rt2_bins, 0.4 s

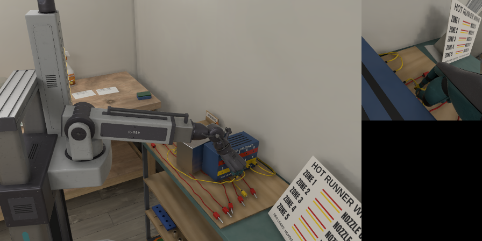R 687 -26 921, 11 27 -96, 68 -72 -13, 0, tips 17 43 121, 16 61 122, 7 33 70, -8 28 64, -17 31 56. Base. Camera 249 -1257 1884, 13 87 -48, 99 -14 1

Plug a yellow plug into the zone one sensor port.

0 120 129 127 129 121 183 255 130 134 121 129 122 123 128 128 128 128 128 128 128 128 128 128 128 128
